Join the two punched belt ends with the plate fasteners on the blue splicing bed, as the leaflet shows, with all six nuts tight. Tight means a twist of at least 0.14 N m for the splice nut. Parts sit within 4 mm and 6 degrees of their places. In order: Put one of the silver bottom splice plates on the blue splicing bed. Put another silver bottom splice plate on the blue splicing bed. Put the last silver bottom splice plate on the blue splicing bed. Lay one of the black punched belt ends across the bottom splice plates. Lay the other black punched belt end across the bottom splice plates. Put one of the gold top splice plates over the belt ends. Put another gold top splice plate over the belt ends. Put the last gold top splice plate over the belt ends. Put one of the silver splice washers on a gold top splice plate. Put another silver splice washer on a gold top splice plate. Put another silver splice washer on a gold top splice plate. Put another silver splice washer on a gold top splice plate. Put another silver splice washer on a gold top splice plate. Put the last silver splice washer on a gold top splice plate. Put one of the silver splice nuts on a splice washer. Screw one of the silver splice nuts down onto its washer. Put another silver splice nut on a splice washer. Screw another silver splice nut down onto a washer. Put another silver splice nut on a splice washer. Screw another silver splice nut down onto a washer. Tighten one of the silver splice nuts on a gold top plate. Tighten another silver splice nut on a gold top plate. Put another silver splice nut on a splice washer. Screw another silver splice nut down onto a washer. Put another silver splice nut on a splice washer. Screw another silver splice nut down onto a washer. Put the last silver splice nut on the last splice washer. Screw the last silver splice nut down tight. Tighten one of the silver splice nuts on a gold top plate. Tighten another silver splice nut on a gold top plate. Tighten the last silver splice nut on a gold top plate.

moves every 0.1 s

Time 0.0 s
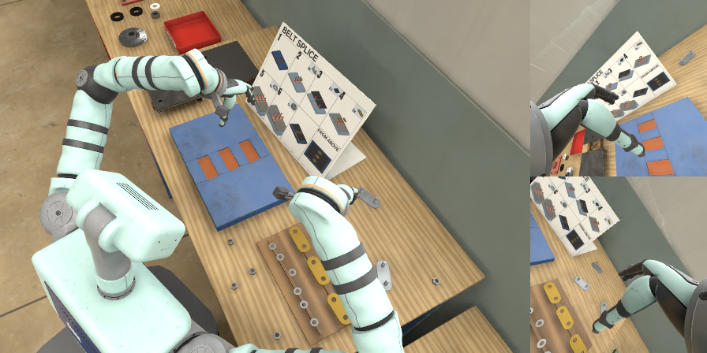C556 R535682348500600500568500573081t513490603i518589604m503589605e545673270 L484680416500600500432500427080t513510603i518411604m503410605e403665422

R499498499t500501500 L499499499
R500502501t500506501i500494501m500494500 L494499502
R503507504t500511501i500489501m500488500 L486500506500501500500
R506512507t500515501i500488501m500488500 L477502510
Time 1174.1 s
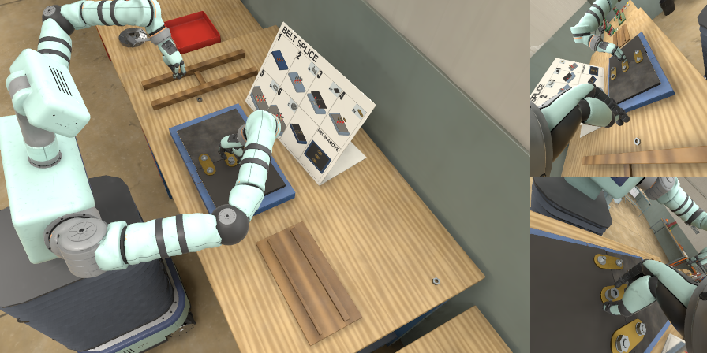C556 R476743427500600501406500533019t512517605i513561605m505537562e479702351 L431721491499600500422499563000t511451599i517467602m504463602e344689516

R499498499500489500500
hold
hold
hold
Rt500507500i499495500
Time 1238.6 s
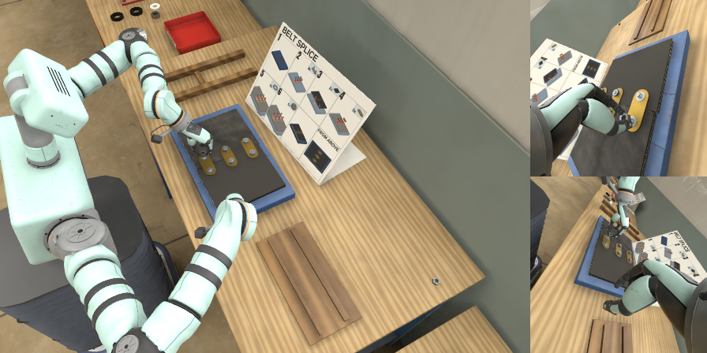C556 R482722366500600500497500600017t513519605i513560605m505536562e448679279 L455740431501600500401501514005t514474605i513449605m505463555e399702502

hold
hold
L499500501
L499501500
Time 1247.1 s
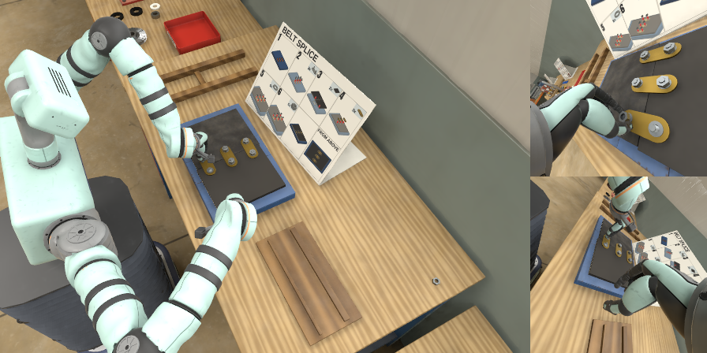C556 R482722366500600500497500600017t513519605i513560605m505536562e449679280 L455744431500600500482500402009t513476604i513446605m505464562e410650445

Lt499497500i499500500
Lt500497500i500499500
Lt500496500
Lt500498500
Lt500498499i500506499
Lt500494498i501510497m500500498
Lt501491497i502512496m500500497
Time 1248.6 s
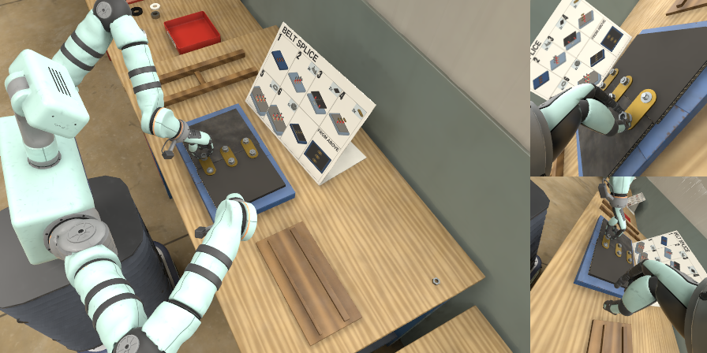C556 R482722366500600500497500600017t513519605i513560605m505536562e449679280 L455744431500600501403500476004t513472604i513448605m506464555e404655475

L498499500499551500500
L498499500499551500500
L498499501499547500500m500499499
L498499500499540500500
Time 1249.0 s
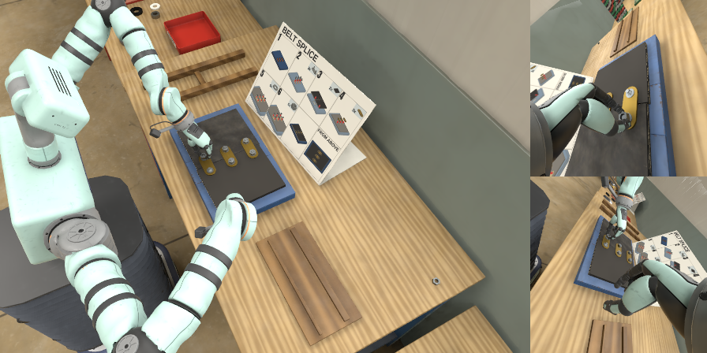C556 R482722366500600500497500600017t513519605i513560605m505536562e448679279 L454744431500600501412499548004t513472604i513447605m506463553e395663492

L500498500499535500500e497510509
L501498500500537500500e501538522
L500499500500542500500e506557525
L499499501499547501500e512554514
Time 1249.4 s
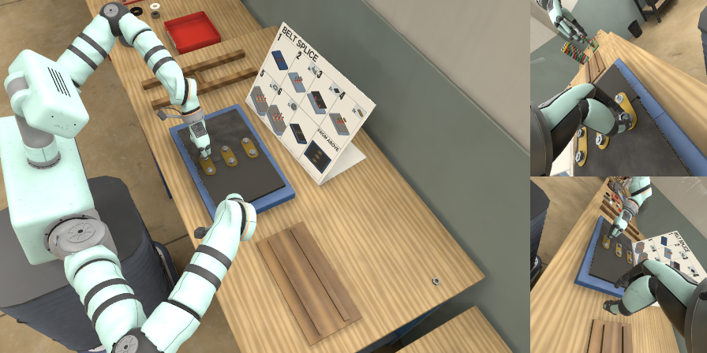C556 R482722366500600500497500600017t513519605i513560606m505536562e448679279 L455744431500600502454499589005t514473604i513448605m506463553e395676500

L499498500499550501500e519544500
L498498499499547500500e523532491
L498499499499538500500e521520486
L498499500500526501500e517512487
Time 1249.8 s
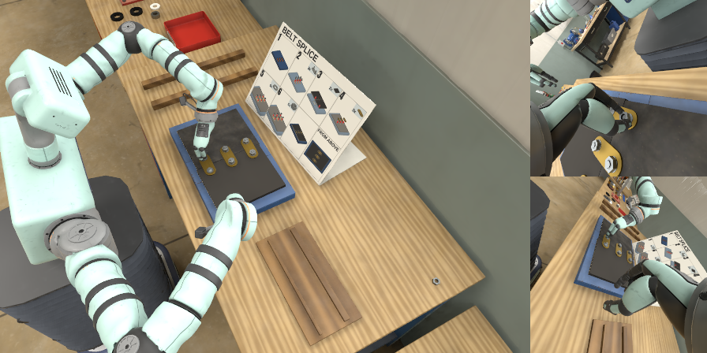C556 R482722366500600501497500600017t513519605i513560605m505536562e448679279 L455743431501600500516500599005t514473604i513448605m506463553e403690498

L498498500500513500500e509504492
Le504503497
hold
hold
Lt499495499i501506499
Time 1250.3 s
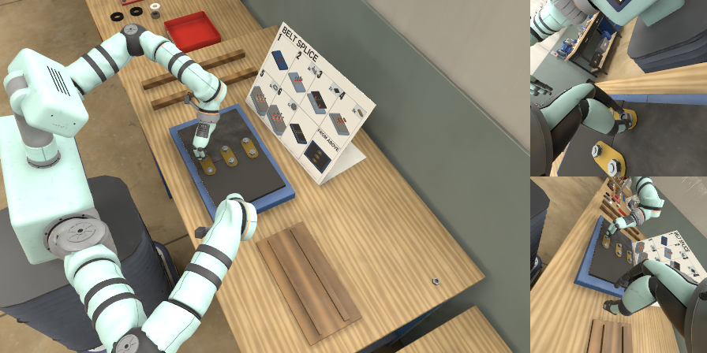C556 R482722366500600500497500600017t513519605i513560605m505536562e448679279 L454744431501600500523500597005t514473604i513448605m506463553e404691496

L499499500t500499500i500501500
Lt500501500i500499500e502506499
Lt500501500i500498500
Lt500502500i500498500
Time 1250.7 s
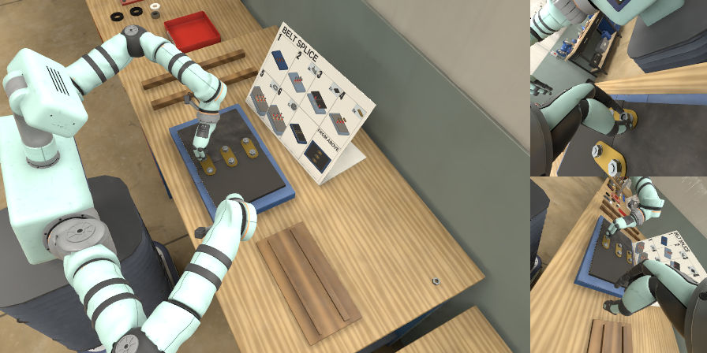C556 R482722366500600500497500600017t513519605i513560605m505536562e448679279 L455744431501600500523500597008t514475604i513446605m506463553e405692496

Lt500502500i500497500
L499499500t500507500i500494500m500501502
Li500494500m500501506
Lt499505500m500501506
Lm500500505
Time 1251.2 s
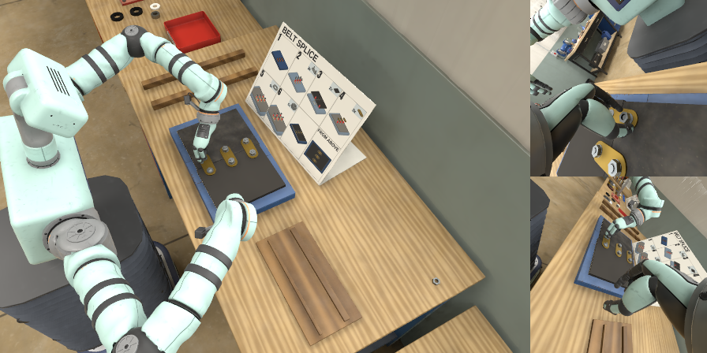C556 R482722366500600500497500600017t513519605i513560605m505536562e448679279 L455744430501600500523500597017t513481604i513440605m506464558e405692496

Lm500500504
hold
L498499500500494500500e498504503
L498498501500483500500m500499501e492502509
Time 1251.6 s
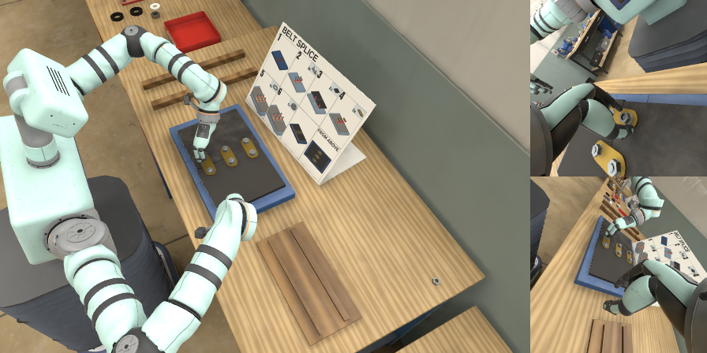C556 R482722366500600500497500600017t513519605i513560606m505536562e448679279 L455744430501600500519500598018t513482604i513439605m506464561e404692497

L498498501500471500500
L499498500500458500500
L499498500500452500500
L498498500500452499500
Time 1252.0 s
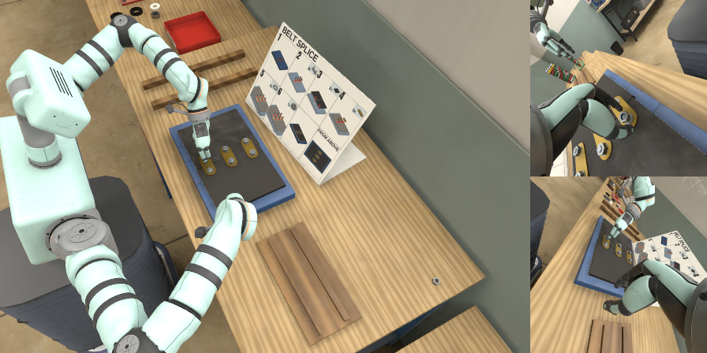C556 R482722366500600500497500600017t513519605i513560605m505536562e448679279 L455744431500600501462499592018t513482604i513439605m506463562e396685502

L498499500500453499500
L498499500499456500500
L498498500499457500500
L499498500500454499500
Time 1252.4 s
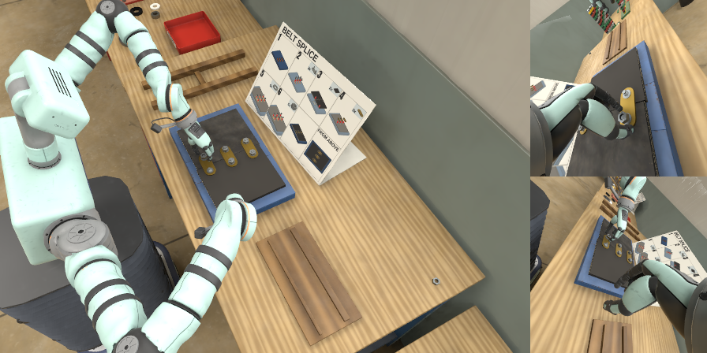C556 R482722366500600500497500600017t513519605i513560605m505536562e449679279 L454744431499600500416499554018t513482604i513439605m506463562e394671498

L500498500501450499500e520484474
L499498500501449499500e525479463
L499498499501449499500e526476454
L499498500501448499500e524471443
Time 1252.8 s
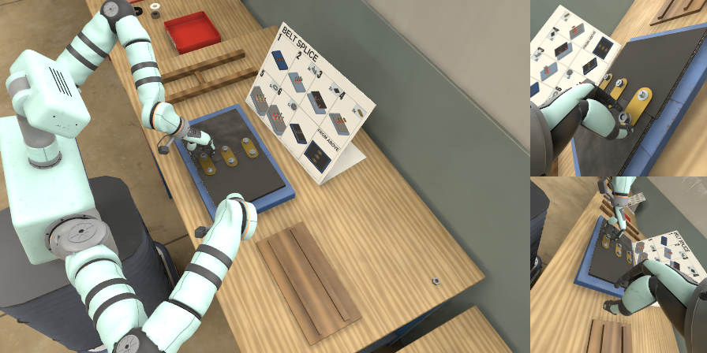C556 R482722366500600500497500600017t513519605i513560606m505536562e449679279 L454744431499600499402499482018t513482604i513439605m506463562e403662483

L499499501501448500500e520472436
L499498501502448500500
L498498501502449500500
L498498501501456500500
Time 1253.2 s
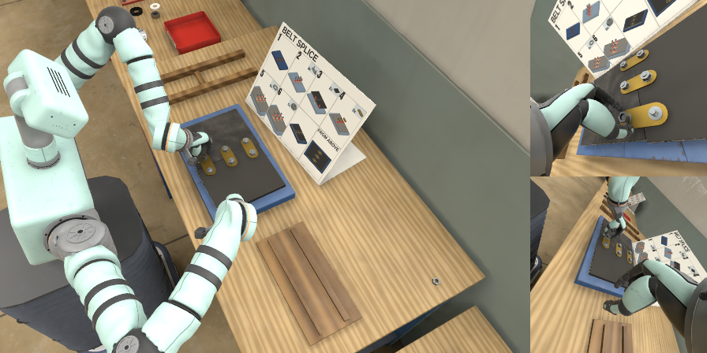C556 R482722366500600500497500600017t513519605i513560605m505536562e449679280 L454744431501600499452500413018t513482604i513439605m506463562e410652458

L499498500501466501500e502493457
L499498500501481500500e499494468
L499497500501493500500e500498487
Le501500497
